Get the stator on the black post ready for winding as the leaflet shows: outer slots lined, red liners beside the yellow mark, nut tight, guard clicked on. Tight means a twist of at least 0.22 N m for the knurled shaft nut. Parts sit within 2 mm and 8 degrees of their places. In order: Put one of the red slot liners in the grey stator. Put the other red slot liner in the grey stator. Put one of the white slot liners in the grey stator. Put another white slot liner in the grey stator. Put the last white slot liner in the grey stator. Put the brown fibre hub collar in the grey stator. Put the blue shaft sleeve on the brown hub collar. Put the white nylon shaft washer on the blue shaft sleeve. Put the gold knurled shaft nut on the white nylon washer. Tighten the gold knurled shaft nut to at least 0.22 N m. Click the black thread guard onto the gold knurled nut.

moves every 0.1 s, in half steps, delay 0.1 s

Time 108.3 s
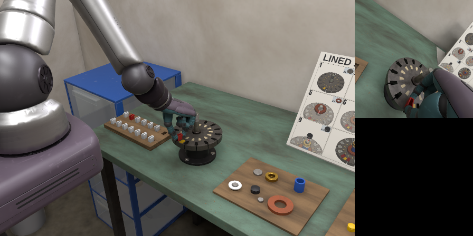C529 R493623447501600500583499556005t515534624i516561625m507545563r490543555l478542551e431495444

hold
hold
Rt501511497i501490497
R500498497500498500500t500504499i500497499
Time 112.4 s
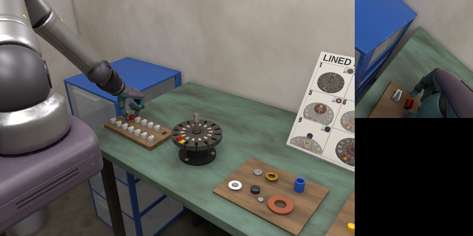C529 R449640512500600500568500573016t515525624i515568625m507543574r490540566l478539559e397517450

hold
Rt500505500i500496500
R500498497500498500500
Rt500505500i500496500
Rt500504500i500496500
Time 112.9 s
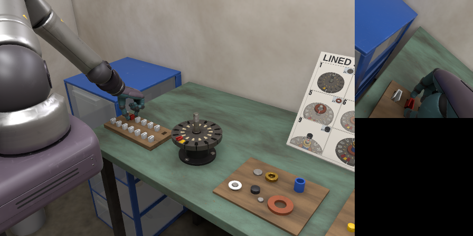C529 R449640512500600500567500574010t515529624i516565625m507543574r490540566l478539559e397517450

R500498497500498500500t500504500i500496500
R500494497t500504500i500495500
R502476499t499500500i500499500
R503456497t500505498i500494498r500500499
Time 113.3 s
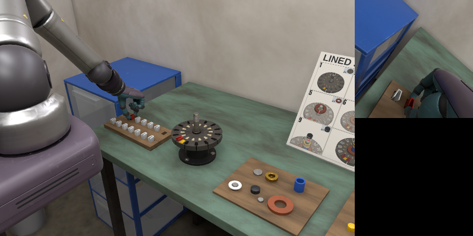C529 R449640511500600500567500574006t515532625i515563626m507543574r490540566l478539559e398517450

R513430484500498500500t501511496i502490496m500500497r500500497l501500498
R524414464498498501500t502515495i502487495
R544414438495496504500m500500497r500500497l501500497
R562424415494494505500m500500497r500500497
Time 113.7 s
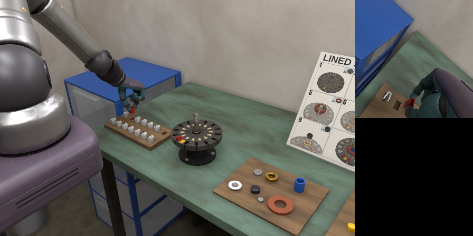C529 R451629509500600500566501575004t515533624i516561625m507543571r490540564l479539557e400508447

R573440398492492507500m500500497r500500497l500500498
R577454390491490508500m500500497r500500497l500500498
R577466387490490506500m500500497r500500497l500501498
R580474387490490506500
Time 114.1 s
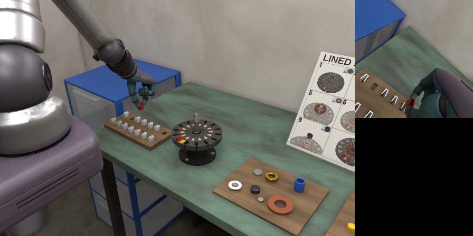C529 R463620493496600495563506578004t515533624i516561625m507543568r490540560l479540555e416492440

R580480387490490506500m500500497r500501497l500501498
R580486387489490509500
R581488389489490509500e634462432
R582492387491490508500m500501498r499501499l500501498e634470422
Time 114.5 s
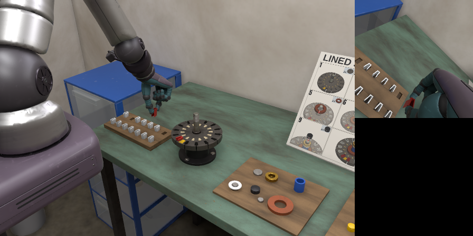C529 R476617475493599489558513580004t515533624i516561625m507543565r490541557l479541552e437483431

R582494387490490506500
R581500386490490506500
R578506388490490506500r500502499
R572512396491492505500
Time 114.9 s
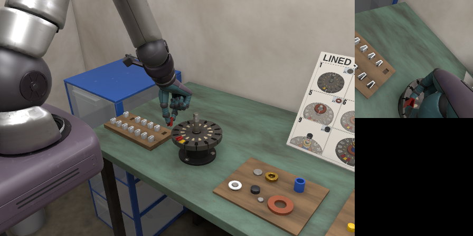C529 R489616457490598483553520583005t515533624i516561625m507544563r490541556l478542551e458478418

R554516419
R538516443497496503500
R520512467
R510508481
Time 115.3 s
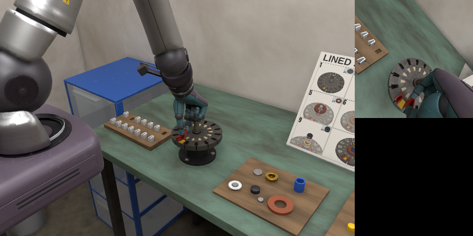C529 R497618445489597479550523583005t515533624i516561625m507544563r490543556l478542551e473479406

R503504492498500501500
hold
R500500497
hold
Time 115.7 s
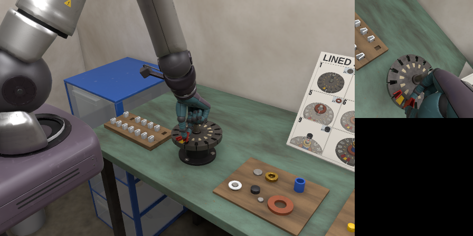C529 R498619443488597478549525584005t515533624i516561625m507544563r490543556l478542551e476480403

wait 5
R496502498
R495504497
R495508497
R497508500
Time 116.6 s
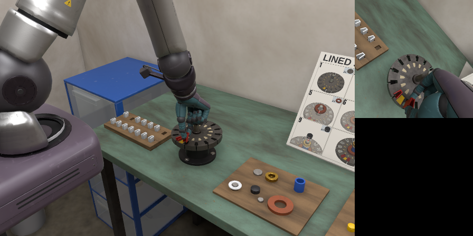C529 R498620443488597478549525583005t515533624i516561625m507544563r490543556l478542551e475480404

R501506504
R504504507502502499500
R502504506505502496500
R501502502509500495500
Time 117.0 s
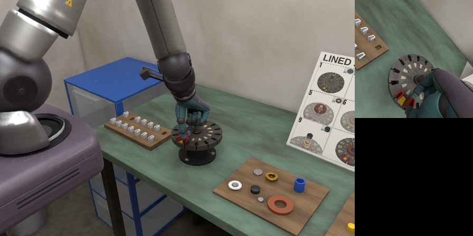C529 R498621444488597478549525583005t515533624i516561625m507544563r490543556l478542551e475481406

R496502498518500490500
R495502491525500486500
R494504490528500484500
R495506488528500484500e482524555
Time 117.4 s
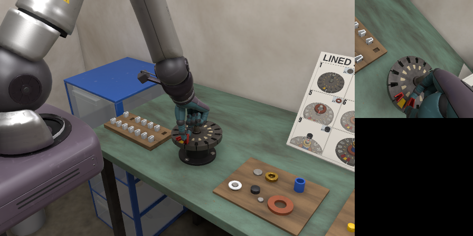C529 R498622444492599486550516585005t515533624i516561625m507544563r490543556l478542551e470482413

R498508489522500486500
R498508489515500490500
hold
R499502496505500496500
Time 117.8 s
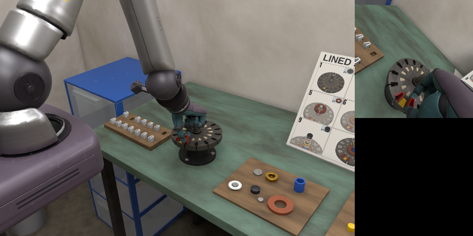C529 R498623443499600498551502586005t515533624i516561625m507544563r490543556l478542551e468485420

hold
R499500498
hold
hold
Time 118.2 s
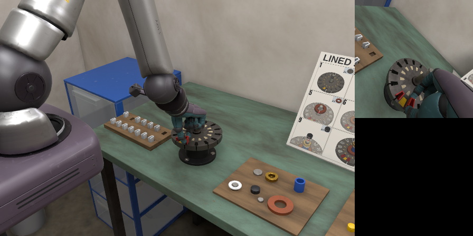C529 R498623443502600501551498586005t515534624i516561625m507544563r490543556l478542551e469486421

Rt501507498i501494498
Rt501500500i500499500
R499500498500502500500t500498500i500502500
R497498500t500496500i500504500
R493486504t500496500i500504500
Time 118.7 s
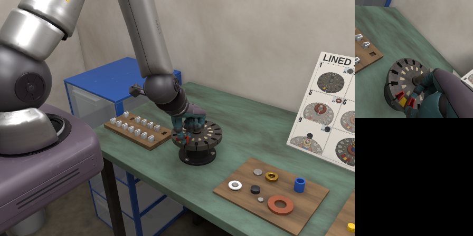C529 R498623443502600501551498586007t515532624i515562625m507544563r490543556l478542551e469486421

R485472513500504500500
R462472538500508500500t500496500i500502500m500499505r500498504l500499504
R437482562500512503500m499500506r500499504l500499503
R416496583500514503500i500501500m499501507r500498507l501498506
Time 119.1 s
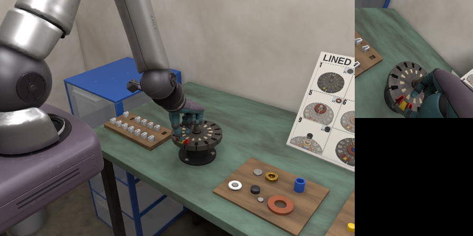C529 R496621444502600501553498585012t515529624i515566625m507544563r490543556l478542551e464484421

R408506592498516501500m500500503l500500503
R409518594498518501500i499501500m500500502r500500504l500500503
R414530590498518501500m500500502r500500502l500500502
R425544578500514500500r500500502
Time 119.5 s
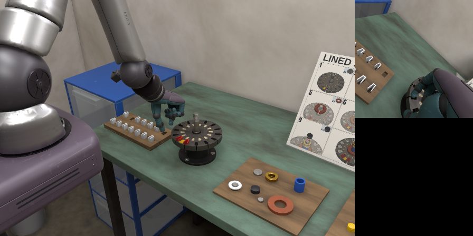C529 R482621459501600500560499580015t515526624i515568625m507544570r490541563l478540557e449484430

R437556565500512500500m500500502
R457556542m500500502r500500502l500500501
R474550525
R489534509m500500502e481536530
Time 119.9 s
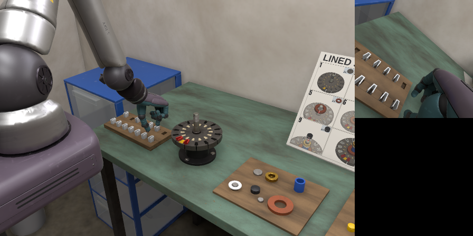C529 R471629471500600500566500575016t515526624i515569625m506544572r490541565l478540558e435492441

R495520504l501499501e489524518
hold
R499502498
hold
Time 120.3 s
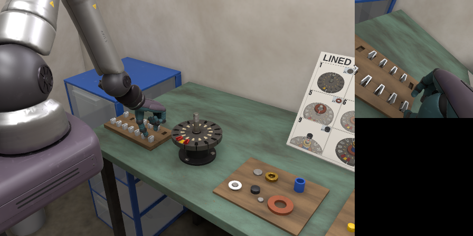C529 R469634473500600500566500575016t515526624i515569625m507544574r490541566l479539560e432497445

hold
hold
hold
R502498496
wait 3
R500510497500502500500
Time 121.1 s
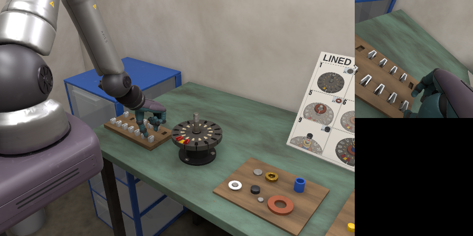C529 R470634473500600500566500575016t515526624i515569625m507544574r490541566l479539560e433497445

R500522497
R500530497
R500528497
R500520497
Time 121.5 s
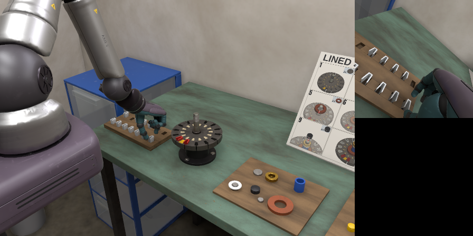C529 R470637472500600500567500574016t515526624i515569625m507544574r490541566l479539560e433500447

R499512498
R499506498
hold
hold
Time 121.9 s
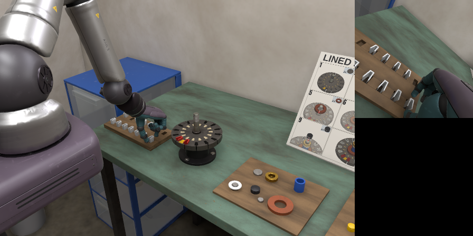C529 R470639473500600500567500574016t515526624i515569625m507544574r490541566l479539560e433502448

hold
Rt500503500i500496500
hold
R500498497500498500500t500503500i500496500
Rt500503500i500496500
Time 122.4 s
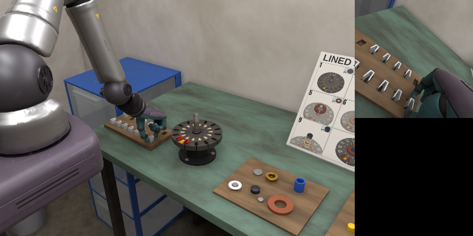C529 R470640473500600500567500574012t515528624i515566625m507544574r490541566l479539560e433502448

Ri500496500
R500494497500498500500t500503500i500496500
R499478498i500496500
R500454497t500503500i501495500
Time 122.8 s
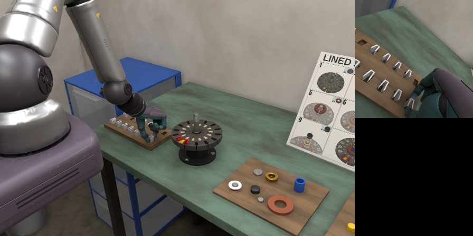C529 R470639473500600500566500575007t515531624i515562625m507544574r490541566l479539560e433502448

R506422492500496500500i501496498r500500499
R518400482500492503500t501509498i502491497m500500497r500500497l500500498
R538392465495484504500t502514495i502488495l501500497
R555396450491474508500m500500497r500500497
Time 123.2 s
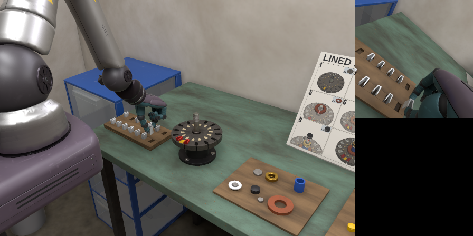C529 R471627471500600499564501577006t515531624i516560625m507544573r490541565l479539559e434493441

R564416443488468508500t501514496i501487496m500500497r500500497l501501497
R567436440488466508500m500500497r500500497e616438377
R564456443490466506500i502487496m500500497r500500497l500500498e614460381
R559470446491468505500m500500497r500500497l500500498e614478387
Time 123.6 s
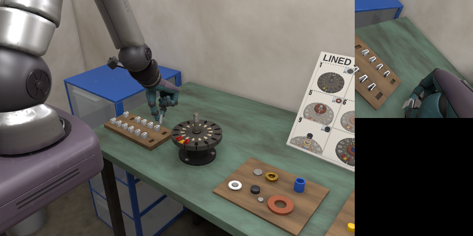C529 R480614463496600493550508586005t515532624i516560625m507544569r490541561l479540555e450478422

R558480451490472503500e614492384
R555486453490472503500t502513496m500500497r500501497l500501498e617506376
R555492453490472503500
R556498449490472503500m500500497l500501498
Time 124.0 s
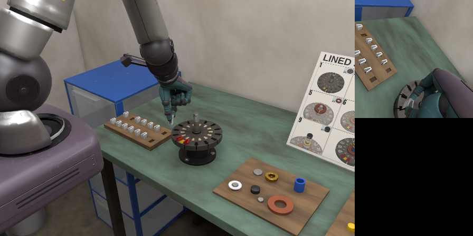C529 R489611455496599486535515593005t515532624i516560625m507544566r490541558l479540553e468476404

R559502446491472502500r499501498
R564512443491470502500e609568359
R564524443489468502500e596578376
R552534453491474502500e572572415
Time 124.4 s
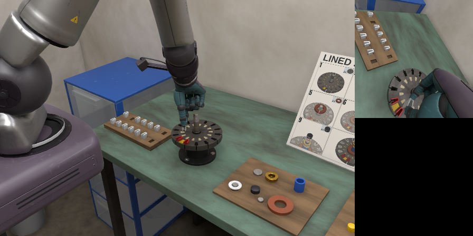C529 R499612446497598479519521596005t515532624i516560625m507544564r490542556l478541551e487483382

R532538467494482502500
R516530481
R503518492
R500508497
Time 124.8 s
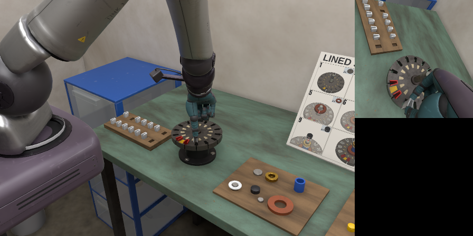C529 R505618441498597476509524597005t515532624i516560625m507544564r490542556l478541551e496493371

hold
hold
R499500498
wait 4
R497498500
hold
hold
R498502501
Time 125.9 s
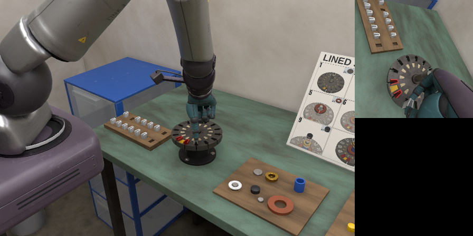C529 R505619441498597476509524597005t515532624i516560625m507544564r490542556l478541551e497493371

R498506501500498500500
R498510504
R498510504
R499506508
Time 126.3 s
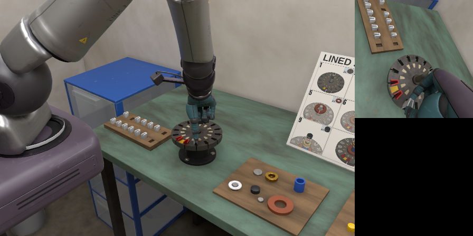C529 R504620441499597476508524597005t515532624i516560625m507544564r490542556l478541551e497494372

R499504511
R498502510504500499500
R498500504511500498500
R497502497521500497500
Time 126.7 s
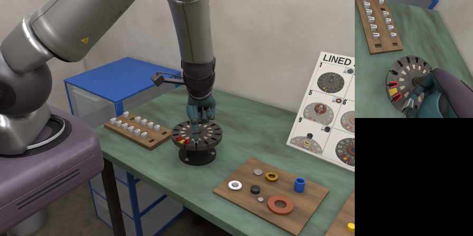C529 R505621443499597477508523597005t515532624i516560625m507544564r490542556l478541551e498495374

R498502491527500498500
R497506487533500498500
R497510487533500498500
R498512489527500498500
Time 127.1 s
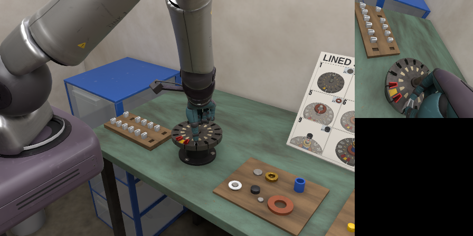C529 R504621442500600491508509599005t515532624i516559625m507544563r490542556l478541551e499497367

R498510491517500498500
R498506494510500499500
hold
R499500498
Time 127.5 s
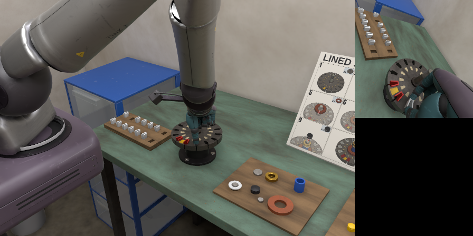C529 R505623441501600501508499600005t515532624i516559625m507544563r490542556l478541551e501501361

hold
hold
R497500500500502500500t502511497i502491497m500501499r500501500l500501500
Rt500504499i500497499m500500499l500501500
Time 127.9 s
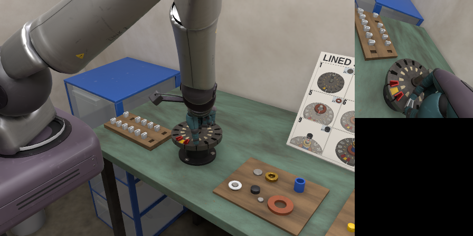C529 R505623441501600501508499600005t515532624i516559625m507544563r490542556l478541551e501502359

Rt500499500i500501500m500499500r500499500l500499500
R496496501500502500500t500497500i499503500m500499501r500499500l500499500
R488480505500504500500t500495500i499505500
R478464514500506500500t500494500i499508500m500500502r500500503l501499504
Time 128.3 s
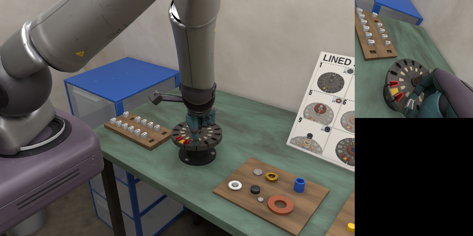C529 R504623441500600501509499600009t515529624i515562625m507544563r490541556l478541551e501501361

R455462531500514500500t500496500i500506500m500500507r500499504l501499503
R439470549500522500500i500503500m500500505r500499507l501499506e432412651
R427480565500528500500e420422677
R422488578499536498500m499500502r500500504l500500504e411444676
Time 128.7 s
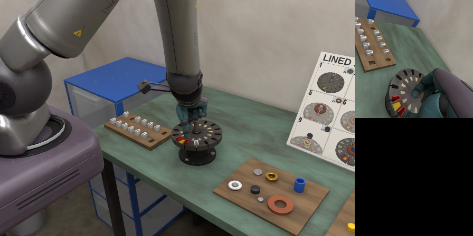C529 R497618447500600501517499598016t515525624i515568625m507544569r490540562l479539556e494490374

R419494587499540498500r500500502e406464670
R419502599499544498500t500501500m500500502r500500502l500500502e402482665
R422510606499546498500m500500502e392496663
R430522615499546498500m500500502
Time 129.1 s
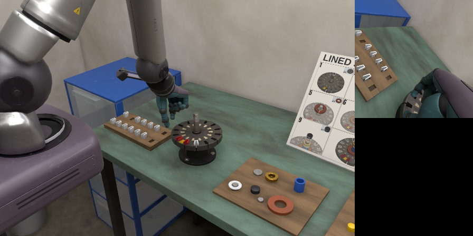C529 R485617462500600501538499592016t515525624i515568625m506543571r490540565l478539559e481483401

R438534621497546500500m500500502
R450550620499542498500m500500502
R462564609500536500500m500500502
R474566580500526500500
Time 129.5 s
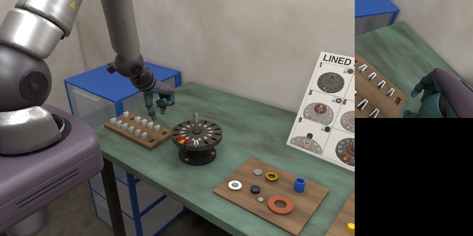C529 R476622479500600500557500582015t515526624i515568625m506543573r490540566l478539560e463487426

R486560549
R495542522
R498526507
hold
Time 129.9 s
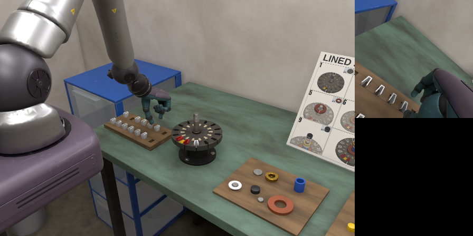C529 R473633489500600499566501575015t515526624i515568625m506543574r490540566l478539560e455496439

R499504498
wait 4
R502498496
hold
hold
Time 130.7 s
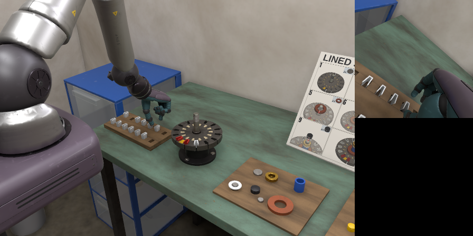C529 R473634490500600500566500575015t515526624i515568625m506543574r490540566l478539560e456498440

hold
R502510496500502500500
R503522495
R503528495
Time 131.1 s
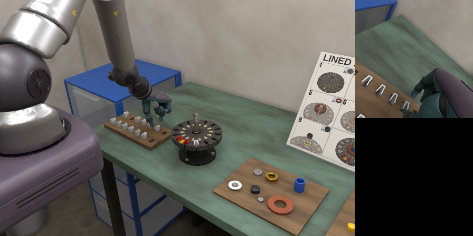C529 R473634490500600500567500575015t515526624i515568625m506543574r490540566l478539560e456498440

R503526497
R500520497
R500512497
R500506497
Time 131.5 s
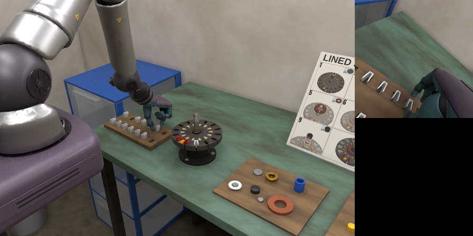C529 R474638489500600499567500574015t515526624i515568625m506543574r490540566l478539560e458502442

hold
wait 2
R500500497t500504500i500495500
hold
R502500496t500504500i500495500
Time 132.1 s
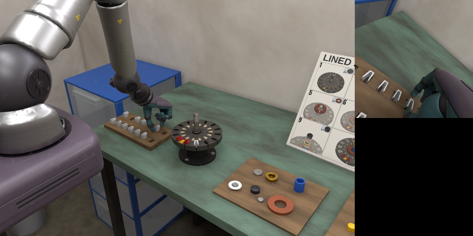C529 R474639489500600500567500574014t515526624i515568625m506543574r490540566l478539560e458503443

R502498496500498500500t500504500i500495500
Ri500495500
R500494497t500503500i501495500
R500478497t500502499i500497499
